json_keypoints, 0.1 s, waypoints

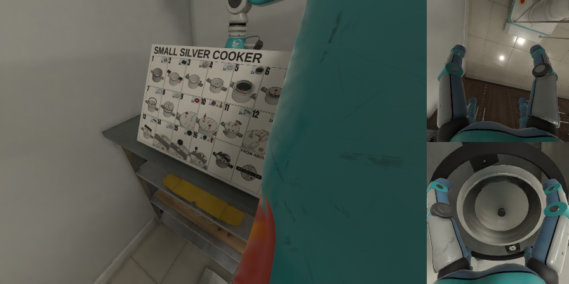R 341 -614 154, -1 0 -100, 88 47 -1, 126, tips 0 -88 113, 87 0 114, 0 86 115, -87 0 115. L 300 298 160, 0 0 -100, -50 -87 0, 126, tips 0 73 123, 73 0 123, 0 -73 123, -73 0 123. Base. Head -60 38. Camera 119 -75 296, 39 -68 -62, -87 -50 0
{"right": {"points": [342.4, -613.7, 274.2, 276.8, -648.4, 154.9, 405.8, -579.9, 153.5], "thumb": [0.0, -87.8, 112.8], "index": [86.7, 0.0, 114.0], "middle": [0.0, 86.3, 114.8], "ring": [-86.8, 0.0, 114.5]}, "left": {"points": [300.0, 297.3, 279.7, 263.6, 234.2, 159.5, 336.5, 360.8, 159.8], "thumb": [0.0, 72.7, 123.1], "index": [72.8, 0.0, 123.1], "middle": [0.0, -72.8, 123.1], "ring": [-72.8, 0.0, 123.1]}, "base": [0.0, 0.0, 0.000], "head": [-1.046, 0.662]}

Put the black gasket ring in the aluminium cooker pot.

{"right": {"points": [346.1, -613.1, 270.5, 280.4, -647.7, 151.2, 409.5, -579.3, 149.7], "thumb": [0.0, -96.3, 106.4], "index": [90.8, 0.0, 111.2], "middle": [0.0, 94.7, 108.7], "ring": [-92.7, 0.0, 110.4]}, "left": {"points": [300.1, 297.4, 280.5, 264.0, 234.3, 160.3, 336.9, 360.9, 160.7]}, "base": [0.1, 0.0, 0.000], "head": [-1.044, 0.663]}
